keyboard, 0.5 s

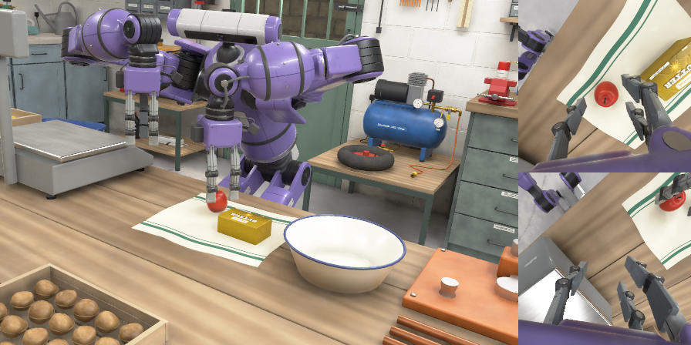R -263 316 1197, 0 100 0, 16 0 -99, 65. L -71 404 1095, 0 100 0, 39 0 -92, 73. Camera 1264, 2 31 95, 100 -7 0

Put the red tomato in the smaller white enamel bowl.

L> f27
